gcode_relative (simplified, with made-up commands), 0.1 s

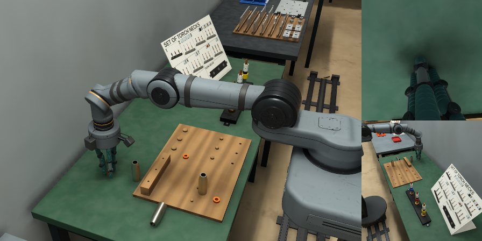R 734 -2 14, 3 0 -100, 68 -73 2, 20. Base. Camera 168 782 892, 29 -76 -58, -93 -36 0

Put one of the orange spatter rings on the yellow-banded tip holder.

G91 G1 X-0.8 Y-1.9 Z7.5 A0.0 B0.0 C0.0 S0.0
